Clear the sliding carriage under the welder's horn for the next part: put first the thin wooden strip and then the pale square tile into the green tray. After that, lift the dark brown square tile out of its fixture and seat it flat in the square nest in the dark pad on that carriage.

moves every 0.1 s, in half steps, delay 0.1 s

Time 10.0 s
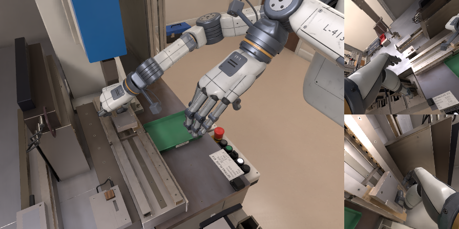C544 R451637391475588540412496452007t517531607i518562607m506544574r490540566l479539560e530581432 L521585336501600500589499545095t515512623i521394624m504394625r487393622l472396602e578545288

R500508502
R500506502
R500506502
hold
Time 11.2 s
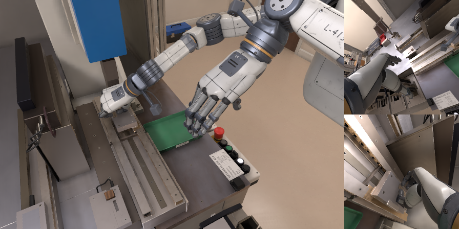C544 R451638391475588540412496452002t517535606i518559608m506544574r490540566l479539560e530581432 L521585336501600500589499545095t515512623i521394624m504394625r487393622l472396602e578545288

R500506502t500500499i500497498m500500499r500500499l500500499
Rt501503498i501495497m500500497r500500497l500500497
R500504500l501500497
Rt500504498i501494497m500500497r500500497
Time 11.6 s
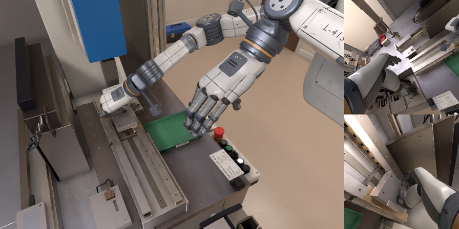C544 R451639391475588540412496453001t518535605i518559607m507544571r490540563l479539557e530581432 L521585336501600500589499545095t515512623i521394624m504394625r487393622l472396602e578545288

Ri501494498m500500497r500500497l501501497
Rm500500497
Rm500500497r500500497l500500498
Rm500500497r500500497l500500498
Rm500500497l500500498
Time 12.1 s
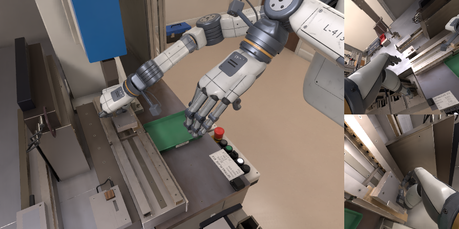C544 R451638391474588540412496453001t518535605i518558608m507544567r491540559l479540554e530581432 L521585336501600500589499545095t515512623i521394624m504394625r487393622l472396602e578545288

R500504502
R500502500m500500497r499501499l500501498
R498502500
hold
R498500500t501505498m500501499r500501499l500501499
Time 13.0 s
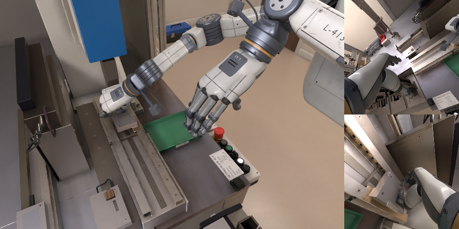C544 R451638391475588540412496452002t518535606i518558608m507545562r490541556l478542551e530581432 L521585336501600500589499545095t515512623i521394624m504394625r487393622l472396602e578545288

Ri501498499m500500502r500501501l500500501
R500500500i500498499m500499503r500499502l501499502
Rm500499503r500499503l501499502
Ri500497499l501499502
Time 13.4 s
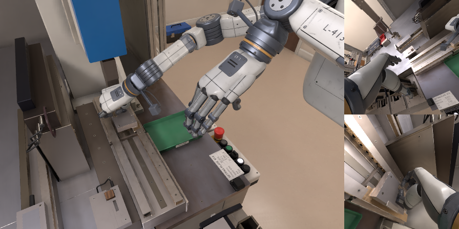C544 R451638391475588540412496452002t518535606i519558608m507545564r490543557l478541552e530581432 L521585336501600500589499545095t515512623i521394624m504394625r487393622l472396602e578545288

hold
R500498500e498492502
R500496500
hold
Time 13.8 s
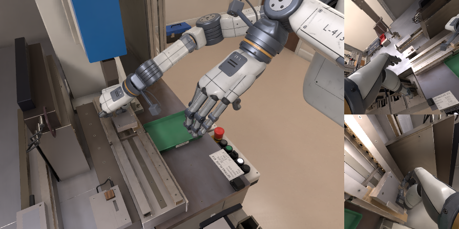C544 R451638391475588540412496452001t518535606i518558608m507544566r490542559l479540554e530580432 L521585336501600500589499545095t515512623i521394624m504394625r487393622l472396602e578545288

R500496500
R500494500
R500492500
R502494498
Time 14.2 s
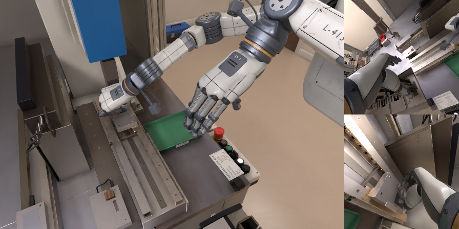C544 R451637391475588540412496452001t518535606i518558608m507544566r490542559l479540554e530580432 L521585336501600500589499545095t515512623i521394624m504394625r487393622l472396602e578545288

R502494498
Rt500503499i501497498m500500501
hold
Ri501496498
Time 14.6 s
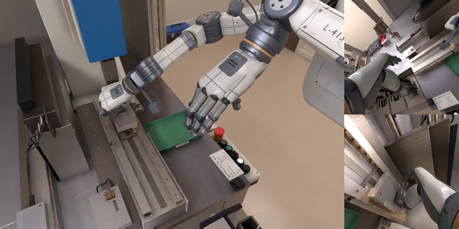C544 R451636391475588540412496452001t518535606i518558608m507544566r490542559l479540554e530580432 L521585336501600500589499545095t515512623i521394624m504394625r487393622l472396602e578545288

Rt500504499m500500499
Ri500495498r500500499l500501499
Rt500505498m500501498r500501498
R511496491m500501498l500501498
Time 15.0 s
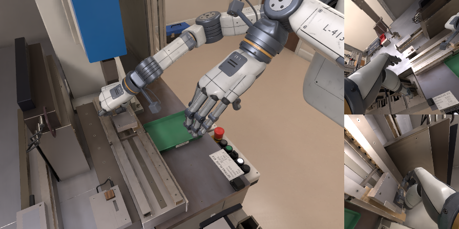C544 R451636391475588540412496452001t518534606i518558608m507544566r490542559l479541553e530580432 L521585336501600500589499545095t515512623i521394624m504394625r487393622l472396602e578545288

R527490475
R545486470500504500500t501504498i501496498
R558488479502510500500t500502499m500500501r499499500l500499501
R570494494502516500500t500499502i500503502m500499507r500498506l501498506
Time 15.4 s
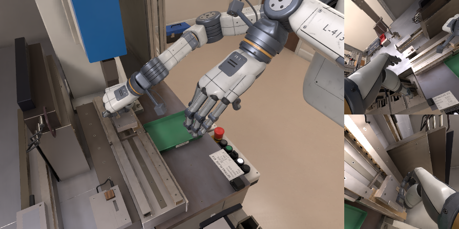C544 R458634386475588540411496454000t518538605i519554606m507545564r490543557l478542552e530580434 L521585336501600500589499545095t515512623i521394624m504394625r487393622l472396602e578545288

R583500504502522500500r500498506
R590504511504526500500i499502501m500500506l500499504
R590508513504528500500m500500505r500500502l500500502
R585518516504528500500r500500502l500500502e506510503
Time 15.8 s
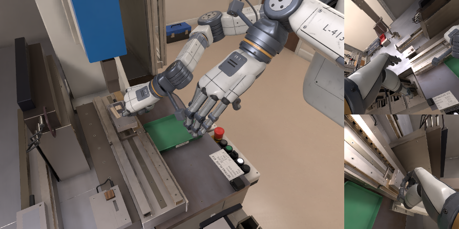C544 R476633387482587545405496469000t518537606i519557608m507544571r490541563l479539557e533582437 L521585336501600500589499545095t515512623i521394624m504394625r487393622l472396602e578545288

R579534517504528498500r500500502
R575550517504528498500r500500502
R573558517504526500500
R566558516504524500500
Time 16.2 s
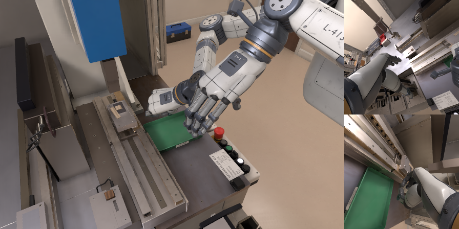C544 R492640391491587549401497487000t518537607i518557608m507544574r490541565l479539559e534586437 L521585336501600500589499545095t515512623i521394624m504394625r487393622l472396602e578544288

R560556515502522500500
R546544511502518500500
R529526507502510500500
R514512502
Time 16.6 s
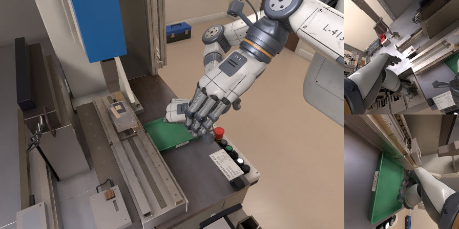C544 R505651394499586551400497503000t518537607i518557608m507544574r490541566l479539559e538593435 L521585336501600500589499545095t515512623i521394624m504394625r487393622l472396602e578544288

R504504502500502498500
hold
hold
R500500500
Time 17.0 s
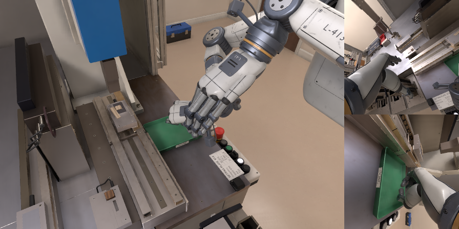C544 R507652394500586551400497505000t518537607i518557608m507544574r490541566l479539559e538594435 L521585336501600500589499545095t515512623i521394624m504394625r487393622l472396602e578544288

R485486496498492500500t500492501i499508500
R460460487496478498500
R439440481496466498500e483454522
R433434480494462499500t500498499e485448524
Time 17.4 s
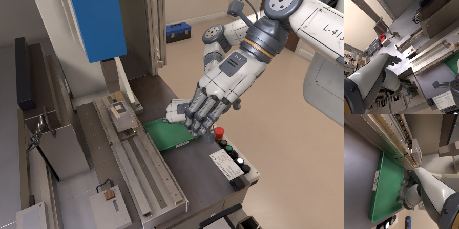C544 R501647392495587549400498495008t518530607i518564608m507544574r490541566l479539559e536588437 L521585336501600500589499545095t515512623i521394624m504394625r487393622l472396602e578545288

R431440482494464499500
R425452483492464499500
R414470486492466499500
R402486492494466499500
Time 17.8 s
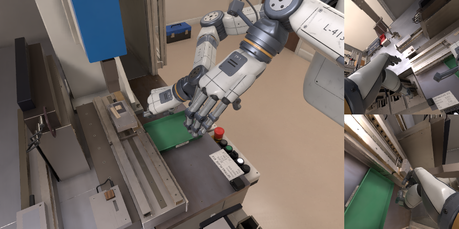C544 R484635388483589542406498467010t518529606i517565608m507544574r490541566l479539559e535581441 L521585336501600500589499545095t515512623i521394624m504394625r487393622l472396602e578544288

R403498496494468499500
R411500497494472501500
R433500496494480501500
R455502497496486500500
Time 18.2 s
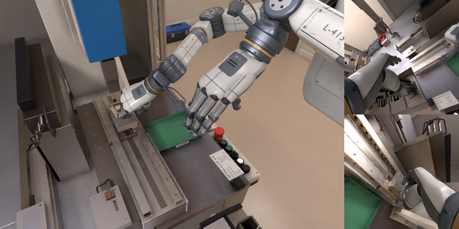C544 R464635386476591534415497448010t518529606i517565608m507544574r490541566l479539559e533579439 L521585336501600500589499545095t515512623i521394624m504394625r487393622l472396602e578544288

R478502499498492500500
R490502499
hold
R500502500
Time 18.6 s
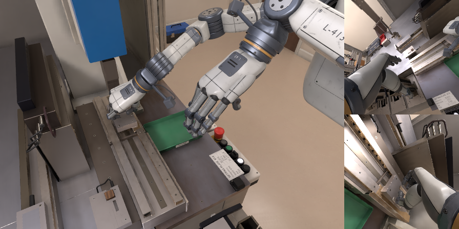C544 R459635386474591532417497444010t518529606i517565608m507544574r490541566l479539559e532579438 L521585336501600500589499545095t515512623i521394624m504394625r487393622l472396602e578544288

hold
hold
hold
R487506508
R476512515
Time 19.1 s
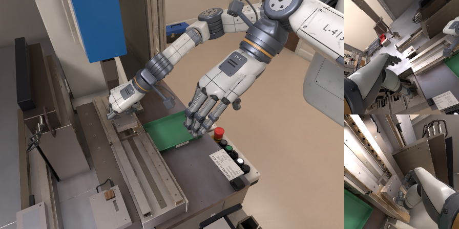C544 R458636387474591532417497444010t518529606i517565608m507544574r490541566l479539559e532579438 L521585336501600500589499545095t515512623i521394624m504394625r487393622l472396602e578544288

R476512515
R481510510
R489508505
R494506503
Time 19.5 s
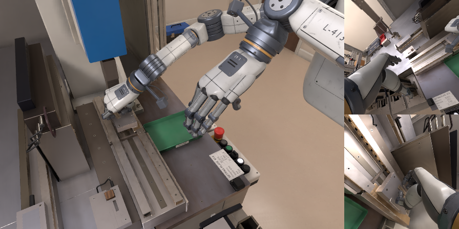C544 R454638389474591532417497444010t518529606i517565608m507544574r490541566l479539559e532580436 L521585336501600500589499545095t515512623i521394624m504394625r487393622l472396602e578544288

R498508502
R500506500
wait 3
Rt500505501i501495500
Rt500505500
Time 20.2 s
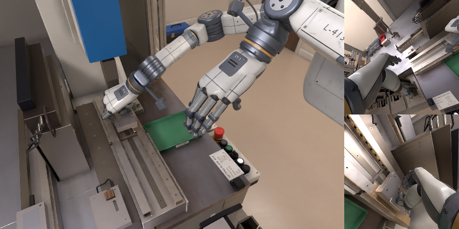C544 R454638389474591532417496444009t517530606i518564608m507544574r490541566l479539559e532580436 L521585336501600500589499545095t515512623i521394624m504394625r487393622l472396602e578544288

Ri500495500
Ri500495500
Rt500501500i500495500
Rt500498500i500499500
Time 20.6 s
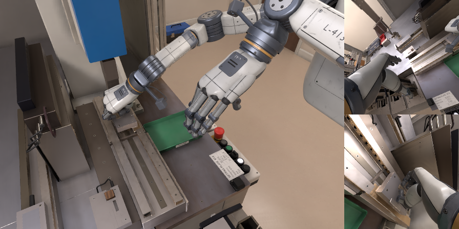C544 R454638389474591532417496444002t517534606i518559608m507544574r490541566l479539559e532580436 L521585336501600500589499545095t515512623i521394624m504394625r487393622l472396602e578544288

Rt501501498i501498498m500500498r500500498l500500499
Rt501502498m500500497r500500497l500500497
Rt501503499i501496499m500500497
Rm500500497r500500497l501501498
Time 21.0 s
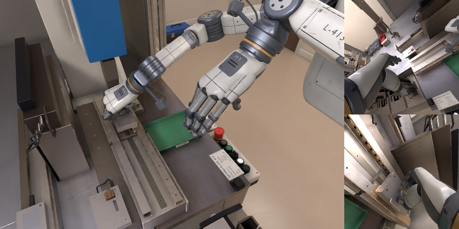C544 R454639389474591532417496444002t518534606i519558607m507544572r490541564l479539558e532580436 L521585336501600500589499545095t515512623i521394624m504394625r487393622l472396602e578544288

Rm500500497r500500497l501501498
R500502500m500500497l500501498
R500500500i500496498m500500497r500500497l500500498
R502494500
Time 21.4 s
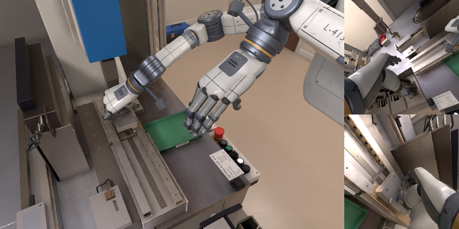C544 R454638389474591532417496444002t518534606i519558608m507544569r490541561l479541555e532580436 L521585336501600500589499545095t515512623i521394624m504394625r487393622l472396602e578544288

R502490500m500500497r500501498l500501498
R503484496t500501499i501498499m500500499l500500499e496488502
R507482491r499501501l500500501
R505486491m500500502
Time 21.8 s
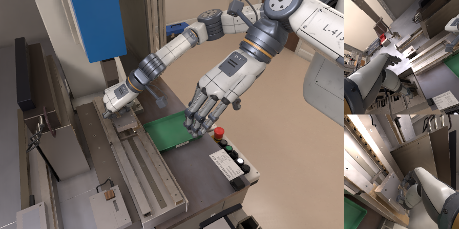C544 R455636388474591532417496444002t518533606i519558608m507544566r490541558l478541553e531578437 L521585336501600500589499545095t515512623i521394624m504394625r487393622l472396602e578545288

R503494496
hold
hold
hold
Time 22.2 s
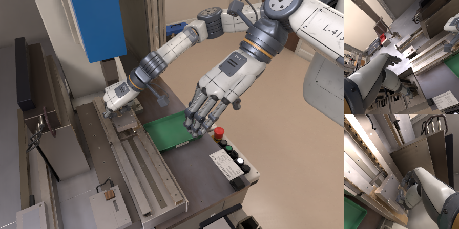C544 R455635388474591532417496444002t518533606i519558608m507544567r490542560l478541554e531578437 L521585336501600500589499545095t515512623i521394624m504394625r487393622l472396602e578545288

R529496486500504500500
R558492477500510500500
R575494489500520500500
R581500506502530500500
